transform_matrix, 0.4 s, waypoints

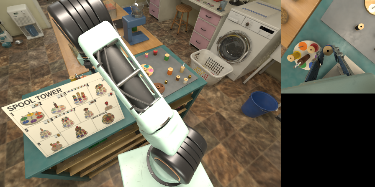R 611 192 109, 17 -7 -98, -38 -93 0, 33. Base. Head -18 54. Camera -10 113 697, 56 -18 -81, -30 -95 0
matrix: 0.912 -0.376 0.166 0.611 -0.369 -0.927 -0.071 0.192 0.181 0.004 -0.984 0.109; gripper: 0.033
base: 0.000 0.000 0.000
head: -0.306 0.949

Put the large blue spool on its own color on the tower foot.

matrix: 0.919 -0.360 0.161 0.574 -0.354 -0.933 -0.069 0.337 0.175 0.007 -0.985 0.114; gripper: 0.027
